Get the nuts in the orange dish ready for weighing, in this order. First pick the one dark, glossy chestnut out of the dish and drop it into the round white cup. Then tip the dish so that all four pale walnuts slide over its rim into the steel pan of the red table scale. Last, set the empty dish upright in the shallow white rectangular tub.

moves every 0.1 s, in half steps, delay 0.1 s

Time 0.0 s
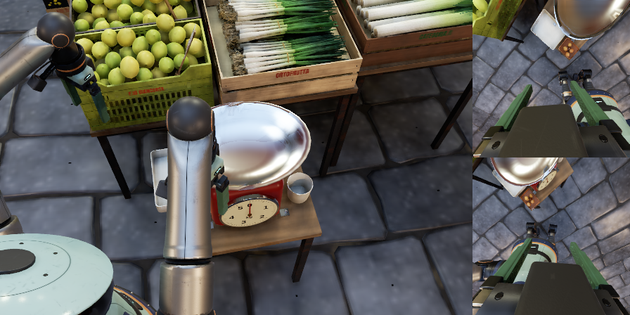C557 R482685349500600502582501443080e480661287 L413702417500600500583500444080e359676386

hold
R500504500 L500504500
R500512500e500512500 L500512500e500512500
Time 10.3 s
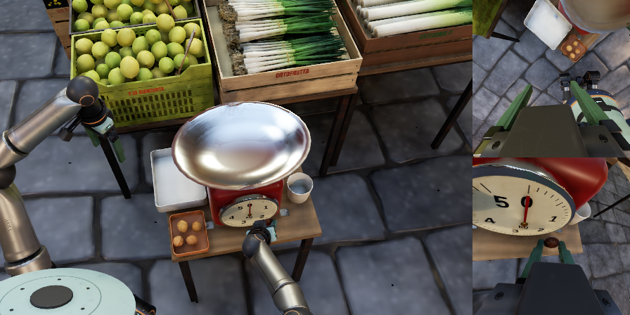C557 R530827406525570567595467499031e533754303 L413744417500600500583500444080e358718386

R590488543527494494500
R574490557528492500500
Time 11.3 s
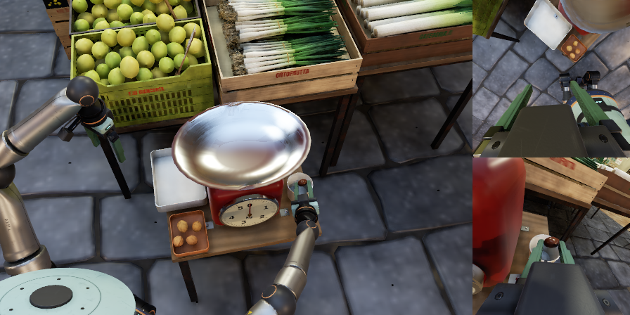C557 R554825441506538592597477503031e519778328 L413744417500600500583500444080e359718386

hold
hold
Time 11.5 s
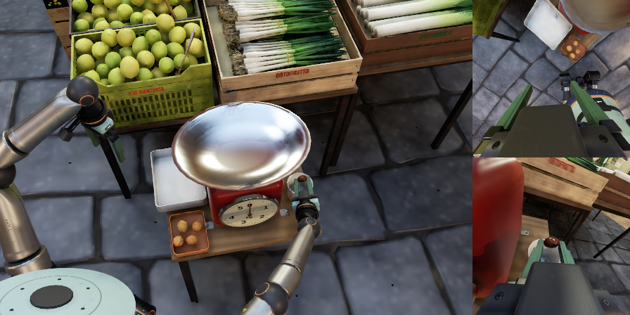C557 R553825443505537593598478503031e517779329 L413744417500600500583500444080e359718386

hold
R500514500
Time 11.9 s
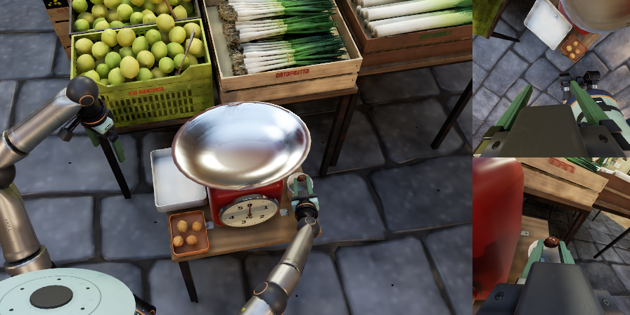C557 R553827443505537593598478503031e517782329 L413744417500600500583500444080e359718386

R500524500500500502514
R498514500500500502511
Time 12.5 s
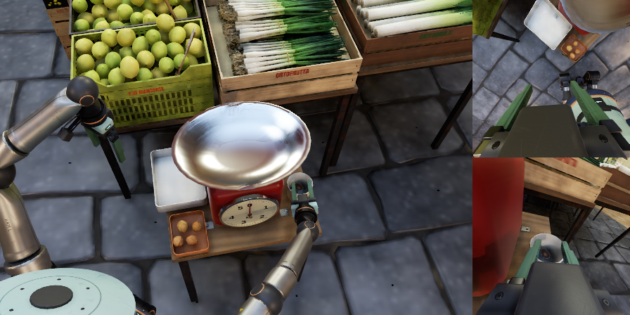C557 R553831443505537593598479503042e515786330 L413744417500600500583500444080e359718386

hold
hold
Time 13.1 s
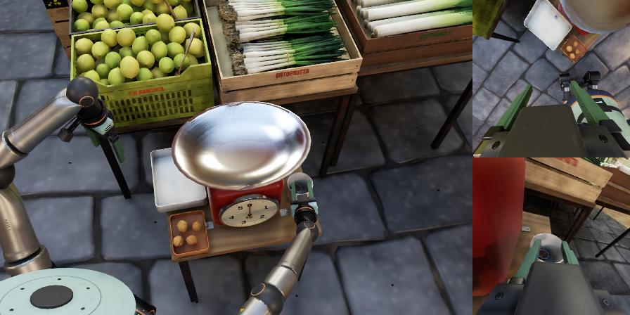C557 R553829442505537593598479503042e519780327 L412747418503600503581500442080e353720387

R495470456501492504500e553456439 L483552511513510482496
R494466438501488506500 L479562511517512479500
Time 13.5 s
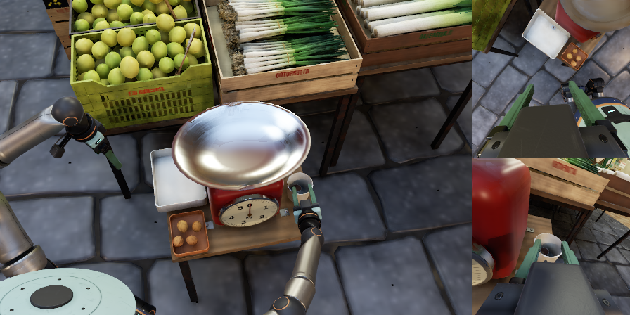C557 R552822431498536593598482510042e531771312 L408760420518597514576495435069e334733388

R490478410500480510500 L476580512520516475493
R491482418500480510500 L477580512520516473500
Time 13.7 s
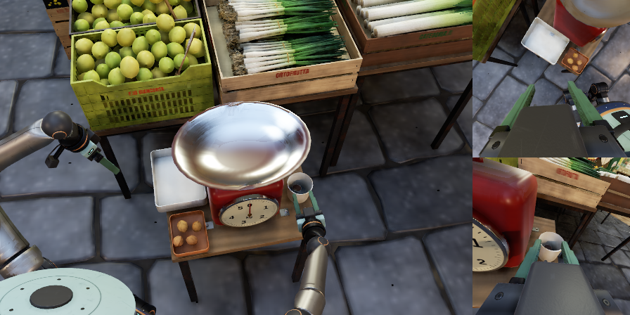C557 R551819421490535593598485516042e535767303 L405769422529594519571493430064e325744388

R492486432502484510500 L483578511520516473500
R494492450501488508500 L495576507518518473500
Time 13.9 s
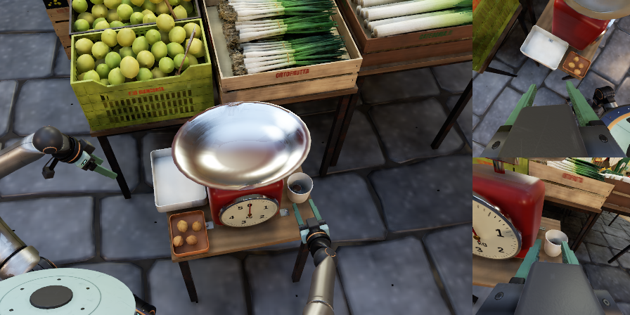C557 R550817413483535592597489522042e537765297 L403777423540588525566491425062e317759387

R499494466499492504500 L504576501518518473494
R500496484498496502500 L516574498516518473500
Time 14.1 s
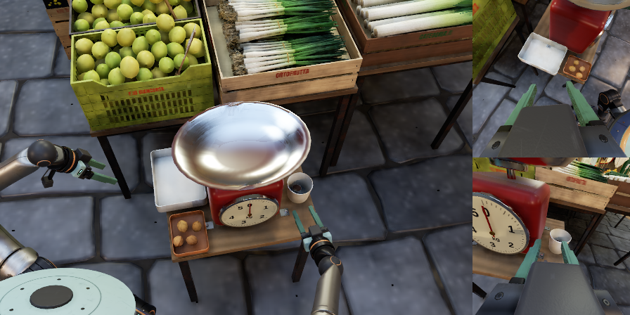C557 R550816408478534592596491526042e538764294 L403786424551582528559490420057e314775385

L527574492516518471495e490624459
L539572488514518472500e495604452
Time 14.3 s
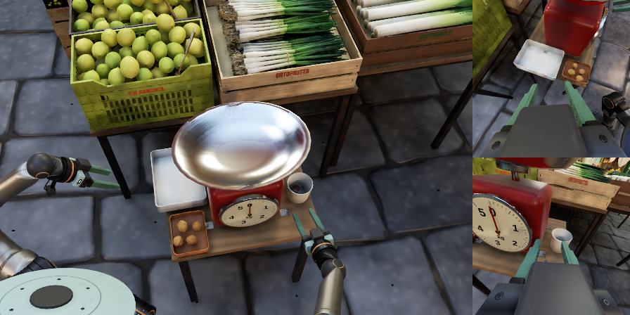C557 R550816407477534591596492527042e538763294 L405794423561574529552489416052e312789381

L546570485514520472494e498586450
L554568480512520476500e502568457
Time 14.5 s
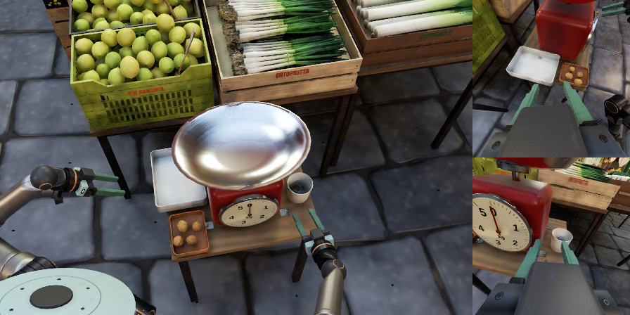C557 R550816407477534591596492527042e538763294 L410802422571565528545489411046e312799375

L557566475511518480495
R500500500 L562562468508516487500
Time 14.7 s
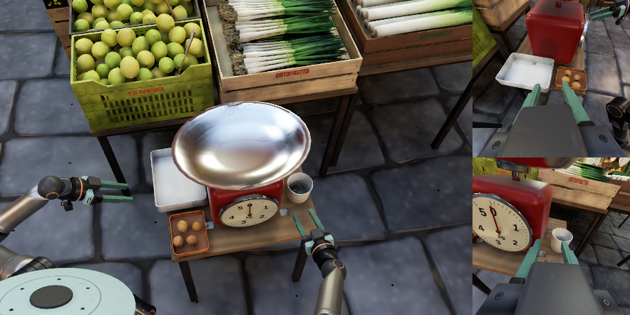C557 R550816407477534591596492527042e538763294 L416810419578557525537489408041e313805372

L561558462505516495493
L562552456503514504500e514484538
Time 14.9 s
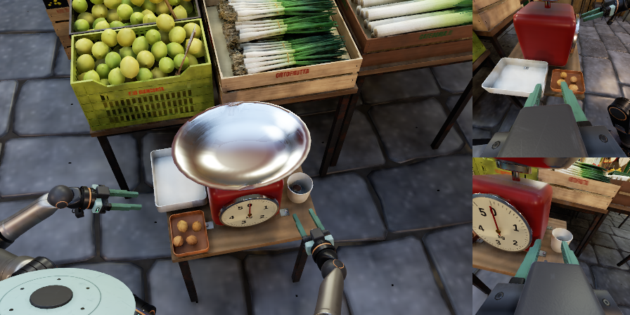C557 R550816407477534591596492527042e538763294 L423816415582553522531491405035e313805373

L559550452502510512494e534510547
L555542453501508518500e561554543
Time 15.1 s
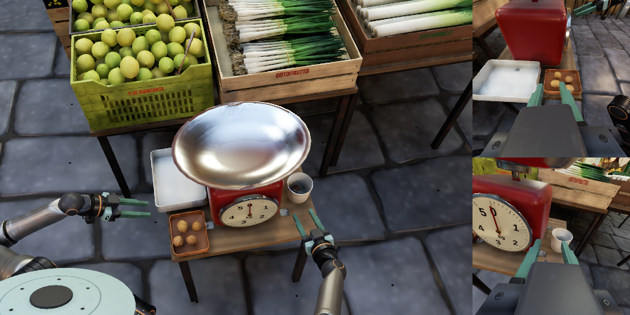C557 R550816407477534591596492527042e538763294 L430822410582555518526493404028e317805378

L555536451499508522500e589582539
L555532449500506526495e604572543
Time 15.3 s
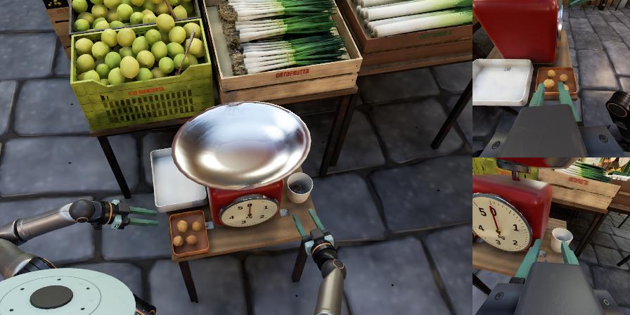C557 R550816407477534591596492527042e538763294 L437826405578560516524495403027e326814382

L555532449498506529500e612556545
L549528452498506527495
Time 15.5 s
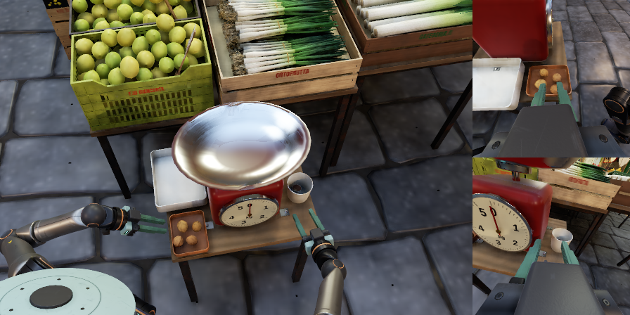C557 R550816407477534591596492527042e538763294 L443830399572568514522497402022e338821387

L544526457498504525500
L535520464499504520500
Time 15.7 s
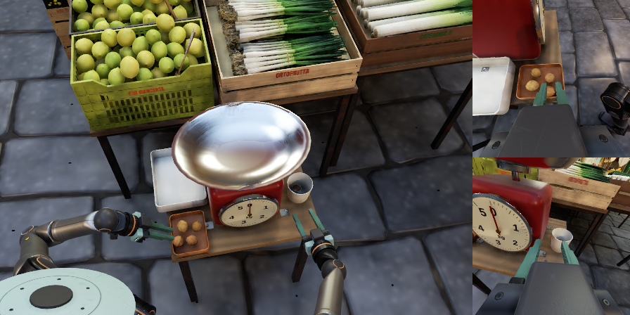C557 R550816407477534591596492527042e538763294 L448832394565575512520498402017e350824390

L526514474500502514500
L517510481500502510500
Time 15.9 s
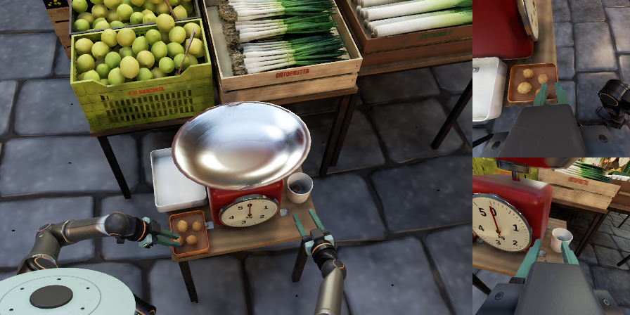C557 R550816407477534591596492527042e538763294 L452834390560579511519500402017e357825392

hold
L502502498
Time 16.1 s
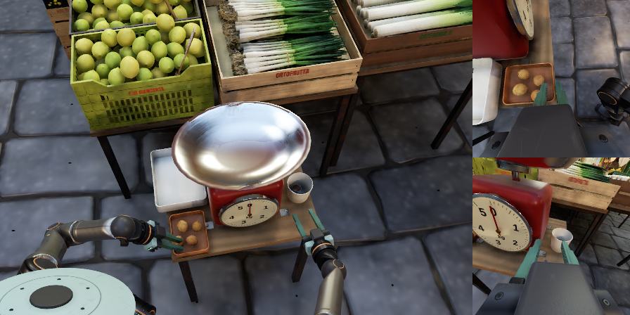C557 R550816407477534591596492527042e538763294 L454835389558581511519500402017e360825392

L500500500
hold
L502504500
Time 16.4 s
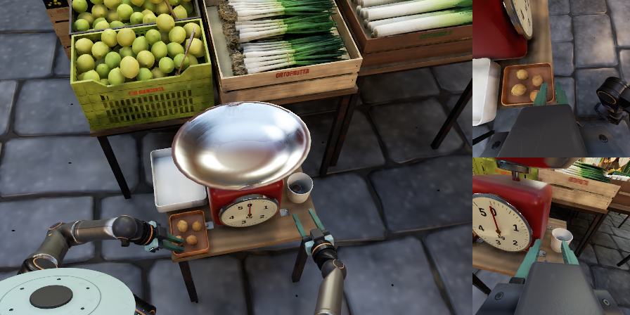C557 R550816407477534591596492527042e538763294 L454835389558581511519500402017e360825392

L506518501
L510530500
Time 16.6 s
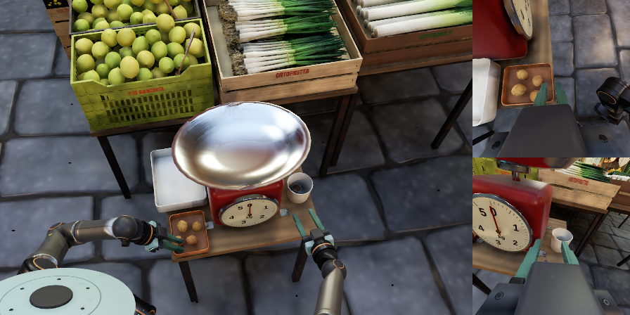C557 R550816407477534591596492527042e538763294 L454836389558581511519500402017e359826392

L514538500
L514544500
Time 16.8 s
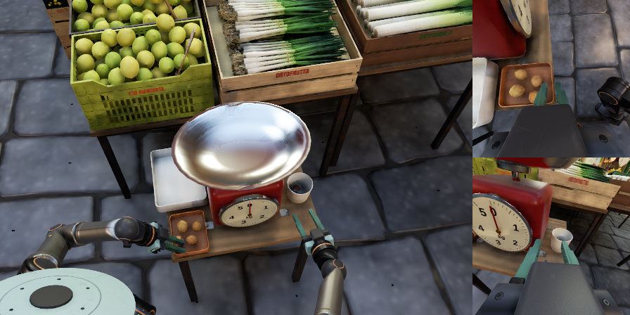C557 R550816407477534591596492527042e538763294 L455840389558581511518500402017e359827390

L514544500500502498500
L514540500
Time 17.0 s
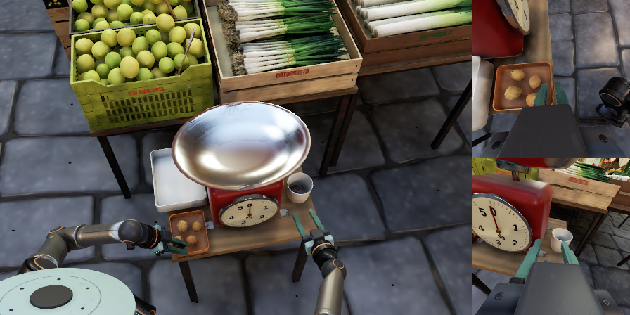C557 R550816407477534591596492527042e538763294 L457845389558581511518500402017e358829389

L510534500
L508524501
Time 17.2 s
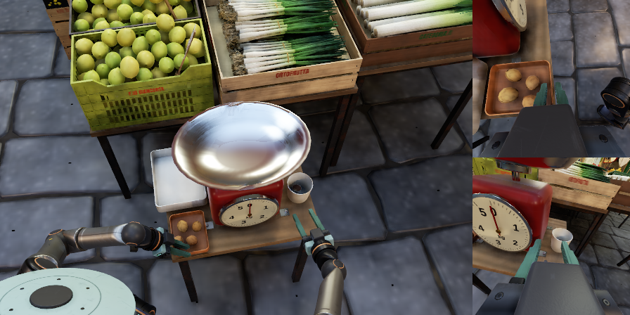C557 R550816407477534591596492527042e538763294 L459849389558581510518500402017e358830387

L506516501
L502510502
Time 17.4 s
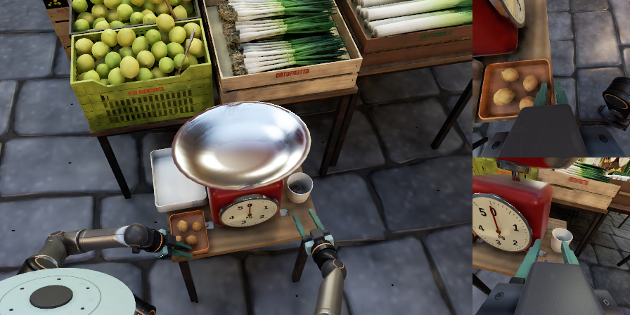C557 R550816407477534591596492527042e538763294 L459852389558581510517500402017e358830387

L500506500
L500502500
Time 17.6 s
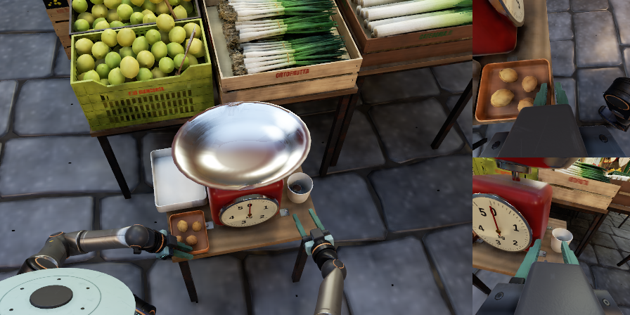C557 R550816407477534591596492527042e538763294 L460853389558581510518500402017e358830386

hold
L500500500500500500483
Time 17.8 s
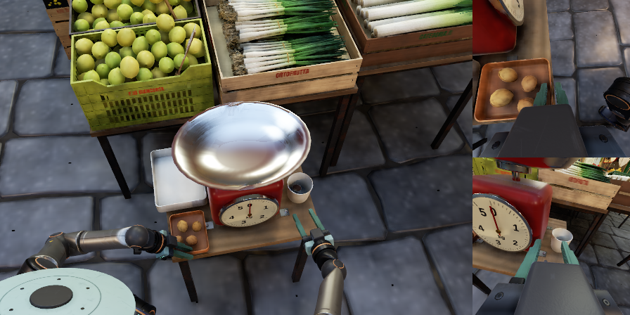C557 R550816407477534591596492527042e538763294 L460853389558581510518500402017e358830386

hold
hold
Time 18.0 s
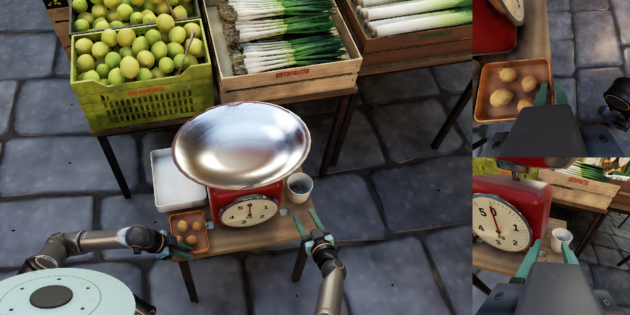C557 R550816407477534591596492527042e538763294 L460853389558581510518500402008e358830386

hold
hold
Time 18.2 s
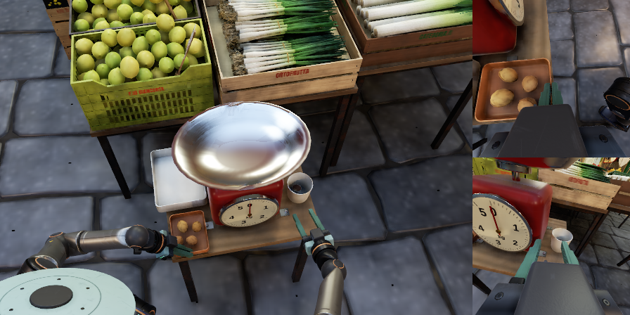C557 R550816407477534591596492527042e538763294 L460853389558581510518500402003e358830386

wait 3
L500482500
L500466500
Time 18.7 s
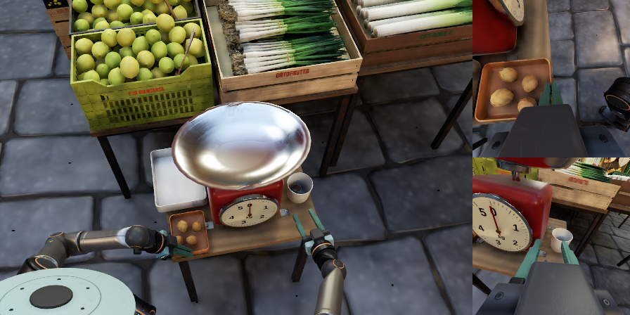C557 R550816407477534591596492527042e538763294 L459852389558581510518500402003e358830387

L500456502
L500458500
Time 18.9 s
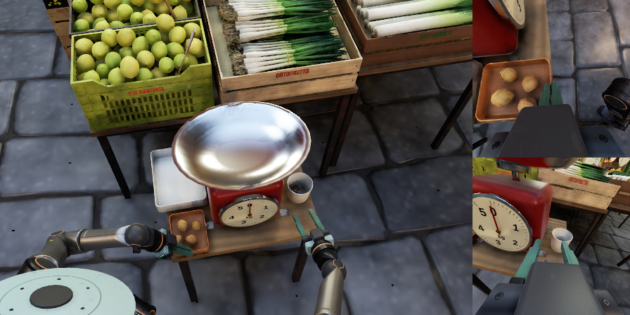C557 R550816407477534591596492527042e538763294 L459848389558581510518499402005e360829388

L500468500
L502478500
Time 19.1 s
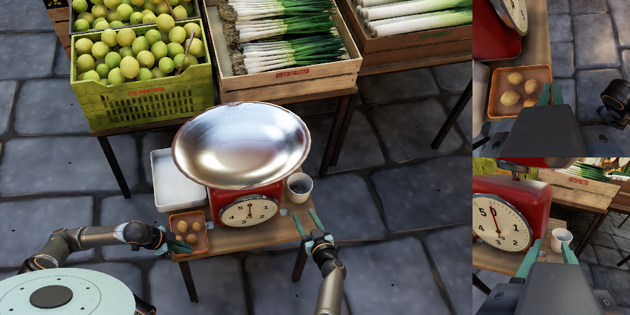C557 R550816407477534591596492527042e538763294 L459844389558581510518500402005e361828390

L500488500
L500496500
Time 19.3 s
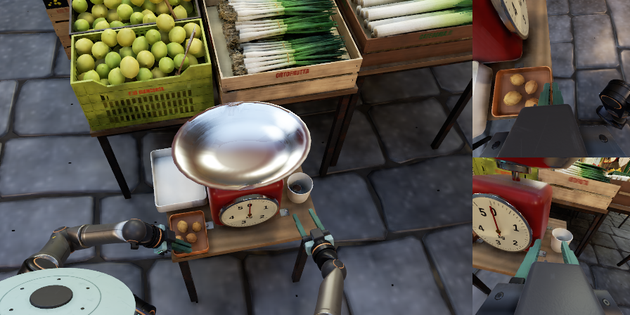C557 R550816407477534591596492527042e538763294 L460842389558581510518500402005e362828390

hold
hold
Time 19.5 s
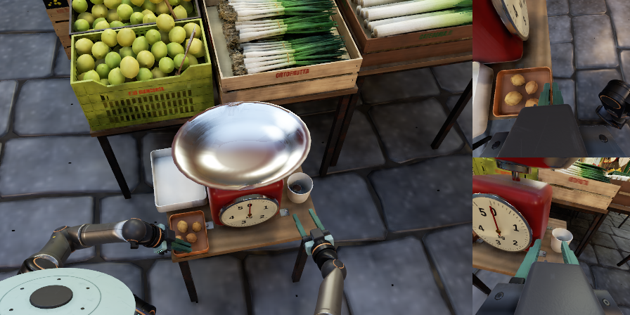C557 R550816407477534591596492527042e538763294 L459841389558581510518500402004e362828390

L500500500500500500514
L500500500500500500515
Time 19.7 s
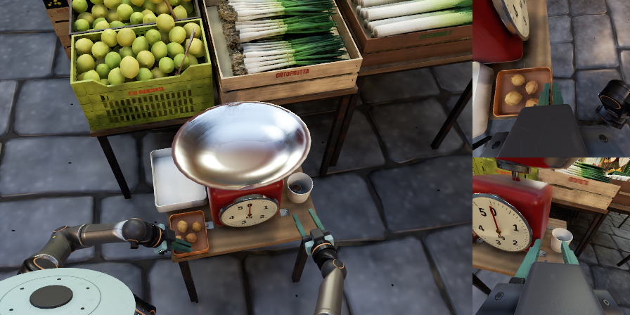C557 R550816407477534591596492527042e538763294 L459841389558581510518500402000e362828390

hold
hold
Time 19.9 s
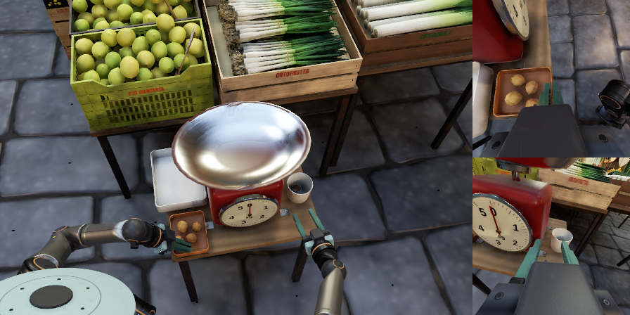C557 R550816407477534591596492527042e538763294 L459841389558581510518500402013e362828390

L500502500
L500512500
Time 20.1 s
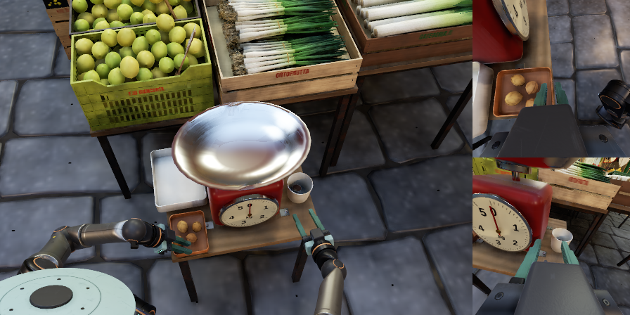C557 R550816407477534591596492527042e538763294 L460841389558581510518500402017e362828390

L500524500500500502500
L500532500
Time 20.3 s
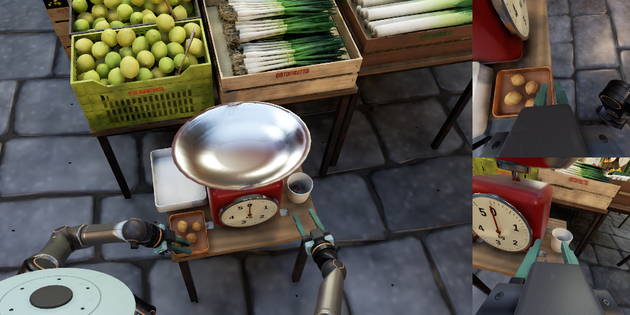C557 R550816407477534591596492527042e538763294 L460843389558581510518500402017e361828390

L498536498
L498532498
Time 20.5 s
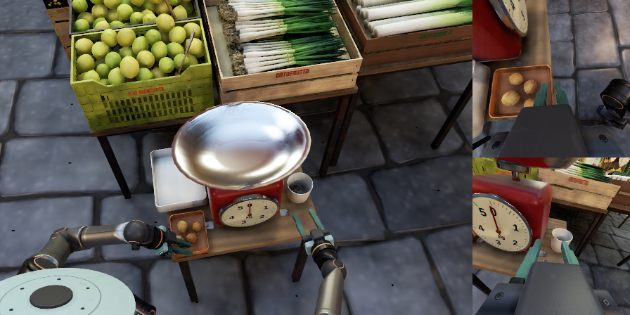C557 R550816407477534591596492527042e538763294 L460847389558581510518500402017e360829388

L498528500
L500520500
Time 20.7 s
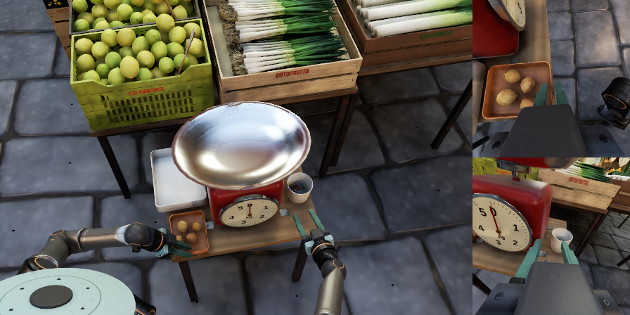C557 R550816407477534591596492527042e538763294 L459850389558581510517500402017e359830387

L500514500
hold
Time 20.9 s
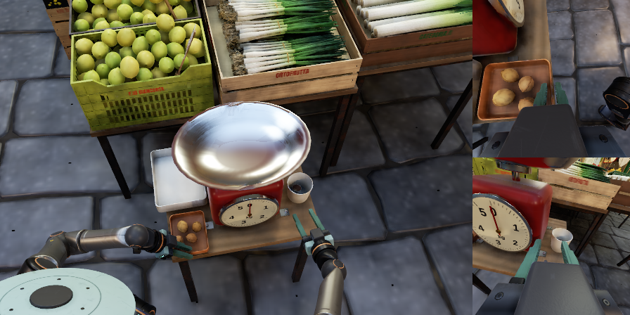C557 R550816407477534591596492527042e538763294 L459852389558581510518500402017e358830387

hold
L500500500500500500483
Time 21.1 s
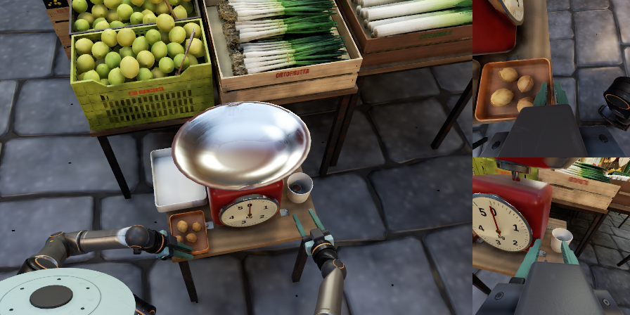C557 R550816407477534591596492527042e538763294 L459853389558581510518500402017e358830387

hold
hold
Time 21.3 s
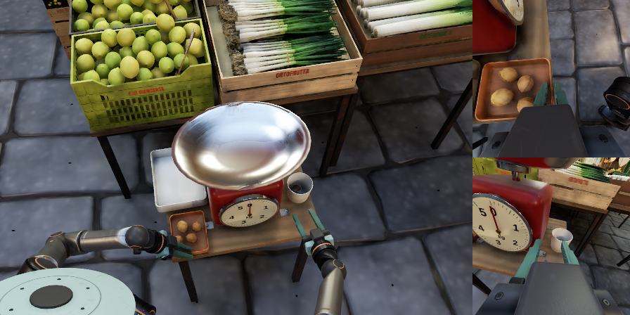C557 R550816407477534591596492527042e538763294 L459853389558581510518500402007e358830387

hold
hold
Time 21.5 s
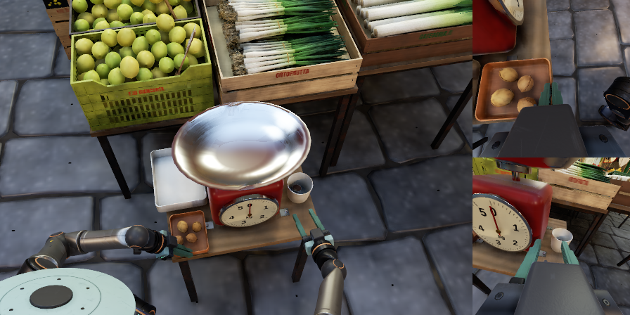C557 R550816407477534591596492527042e538763294 L459853389558581510518500402003e358830387

hold
L500482500
L500466500
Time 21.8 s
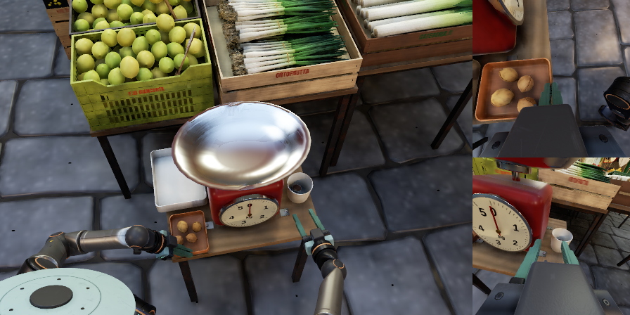C557 R550816407477534591596492527042e538763294 L459852389557581510517500402003e358830387

L502458500
L500458500
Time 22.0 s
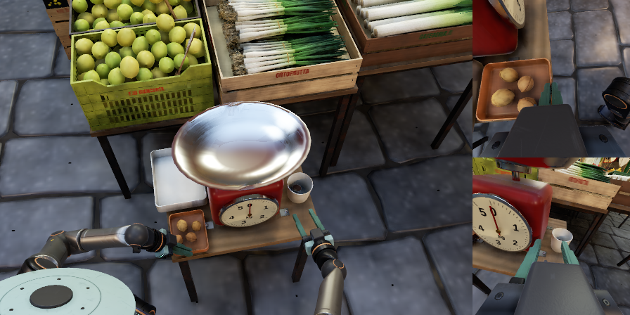C557 R550816407477534591596492527042e538763294 L459848389557581510518499402003e360829389

L500466502
L500474500
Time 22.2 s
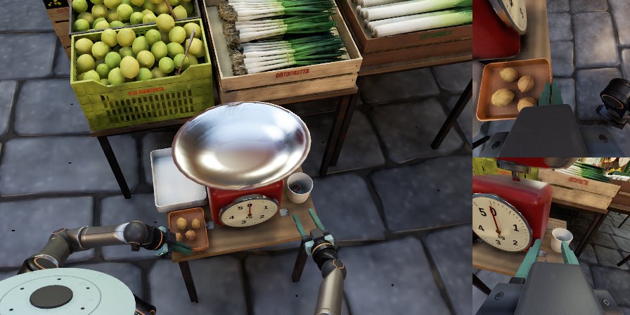C557 R550816407477534591596492527042e538763294 L459844389558581510518500402003e362828390

L500486500
L500492500502500500500
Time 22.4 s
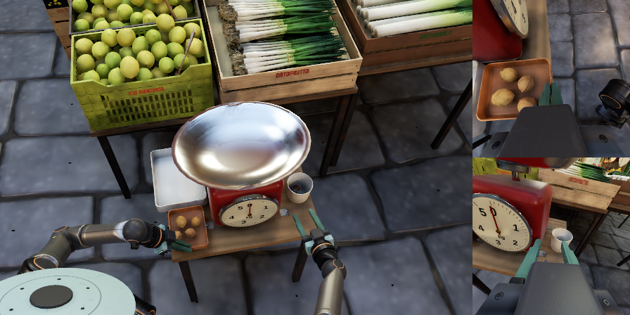C557 R550816407477534591596492527042e538763294 L459842389558581510518499402003e362828391

hold
hold
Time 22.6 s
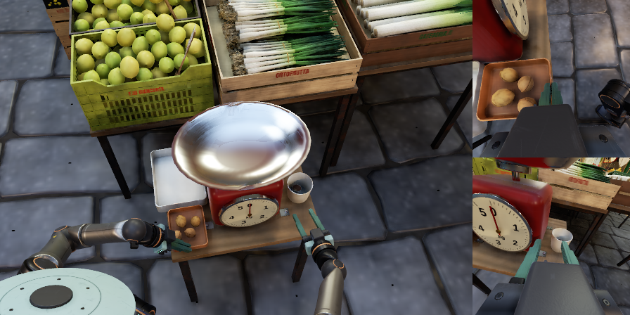C557 R550816407477534591596492527042e538763294 L459841389558581510518500402003e363828391

L500476498500496500500
L499448496498490502500
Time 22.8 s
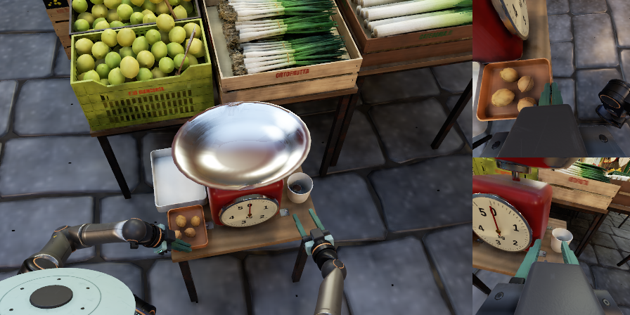C557 R550816407477534591596492527042e538763294 L459841389557581510518500402003e364827391

L499426492497484505500
L500414488497482505500e572464535
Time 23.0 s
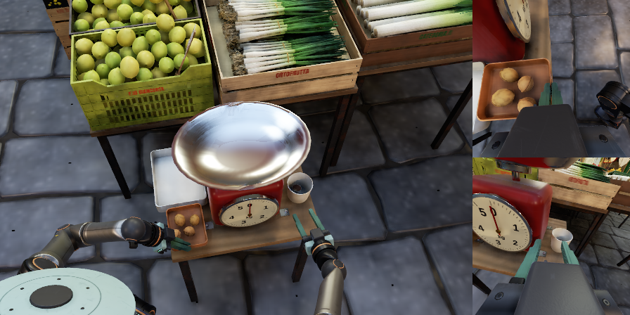C557 R550816407477534591596492527042e538763294 L459834388556582512523499403003e370826394

L500402488495478505500e573432555
L500396488493476505500e571404564
